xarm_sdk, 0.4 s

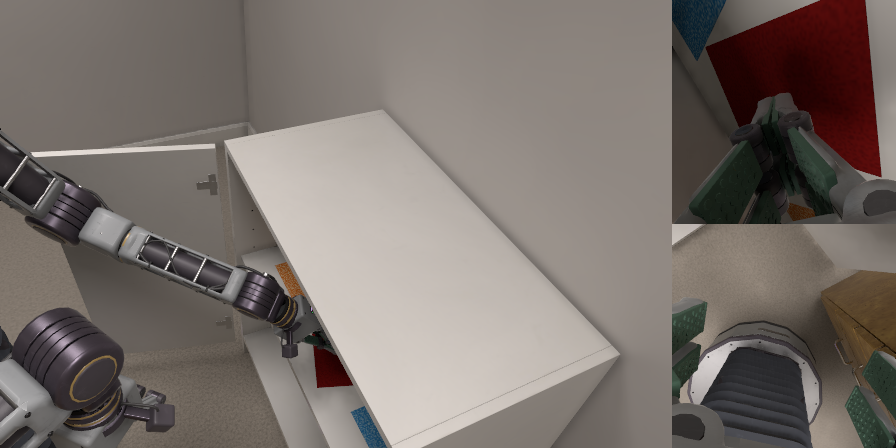R 507 23 795, 0 0 -100, 0 -100 0, 112. L 641 488 508, 61 32 -72, -64 -33 -69, 0. Camera 813 -171 1480, -20 71 -68, 94 34 7
right.set_servo_cartesian([506.7, 23.4, 794.9, 179.9, 0.1, 0.0])
right.set_gripper_position(849)
left.set_servo_cartesian([641.3, 487.7, 508.5, -136.3, 0.2, -62.3])
left.set_gripper_position(0)

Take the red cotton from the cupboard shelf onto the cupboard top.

right.set_servo_cartesian([506.6, 23.4, 794.9, 180.0, 0.0, 0.0])
right.set_gripper_position(850)
left.set_servo_cartesian([669.1, 499.1, 475.1, -135.2, 0.6, -63.4])
